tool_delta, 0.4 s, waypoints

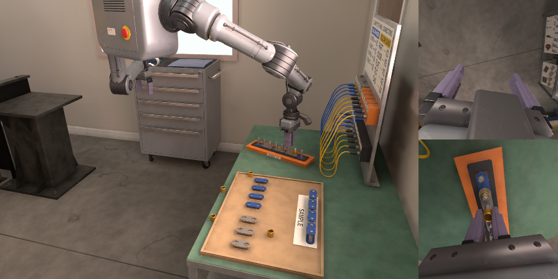R 341 628 1336, 0 100 0, -65 0 -76, 18. L -397 531 1916, 0 100 0, 73 0 -68, 94. Base. Camera 1539, -1 41 91, 100 2 0

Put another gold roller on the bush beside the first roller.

R500500504500500500482 L500500500 B500500500
